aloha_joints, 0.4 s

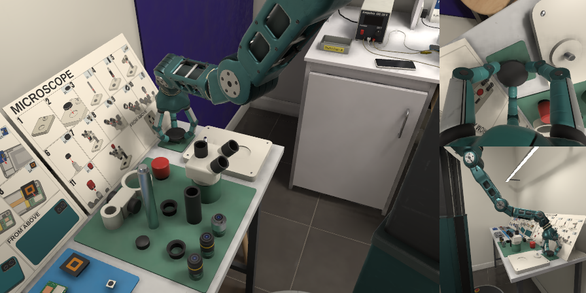R joints 4 25 53 -26 -45 -137, 565 -71 28, 0 0 -100, -83 56 0, 52, tips 0 -34 152, 29 17 152, -30 17 152. Torso joints 769. Base. Camera -138 462 677, 55 -55 -63, -72 -69 -1
[0.074, 0.438, 0.932, -0.461, -0.791, -2.395, 0.35, 0.000, -0.034, 0.152, 0.029, 0.017, 0.152, -0.030, 0.017, 0.152, 0.769, 0.000, 0.000, 0.000]

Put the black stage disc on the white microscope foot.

[0.074, 0.441, 0.914, -0.467, -0.777, -2.386, 0.25, 0.000, -0.027, 0.150, 0.020, 0.011, 0.149, -0.021, 0.012, 0.149, 0.797, 0.000, 0.000, 0.000]
